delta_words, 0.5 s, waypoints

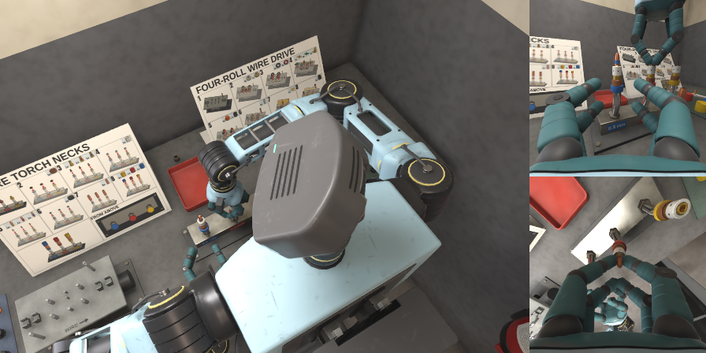R -110 903 432, 0 100 0, 98 0 -19, 4, tips 19 -7 131, 19 13 130, -19 5 130, -19 -6 130. L -174 959 336, -11 -22 97, 99 0 11, 42, tips 19 29 131, 19 -30 132, -19 -29 131, -19 29 131. Base. Camera 1079, -2 86 50, 100 2 0

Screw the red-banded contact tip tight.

R left 3 up 1 away 2 cw 12 close 4t500516492i500477488m500477486r500523486 L right 0 close 1t500500500i500500500m500500500r500500500 B500500500
